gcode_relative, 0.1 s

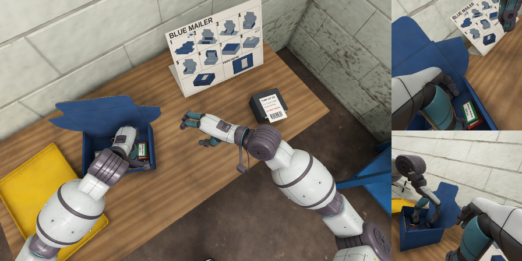R 652 -263 187, 32 45 -83, 77 39 51, 70, tips 21 13 153, 30 103 154, 6 103 154. L 723 -48 108, 1 -1 -100, -95 31 -2, 58, tips 21 -18 153, 30 -97 155, 5 -97 155. Base. Camera 406 -161 978, 30 -13 -94, -41 -91 0

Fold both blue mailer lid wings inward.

T1 G91 G1 X4.6 Y1.3 Z1.2 A1.9 B0.4 C-3.0 S74.8
T1 M100 (thumb) 0.5 -3.2 0.0
T1 M100 (index) 0.0 3.5 0.0
T1 M100 (middle) 0.0 3.2 0.0
T2 G91 G1 X-0.6 Y11.1 Z6.7 A-2.0 B-0.6 C2.1 S63.4
T2 M100 (thumb) 0.0 3.3 0.0
T2 M100 (index) 0.0 -3.7 0.0
T2 M100 (middle) 0.0 -3.6 0.0
